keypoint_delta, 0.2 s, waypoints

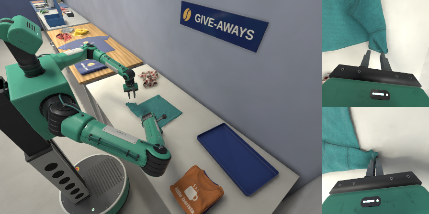R -18 916 699, 27 94 21, 62 0 -79, 4. L -240 856 1029, -2 100 1, -97 -1 -24, 30. Base. Camera 950, 0 69 73, 100 0 0

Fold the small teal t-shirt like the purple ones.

R500500500497500504503500497 L526504502489493468479502490 B500500500
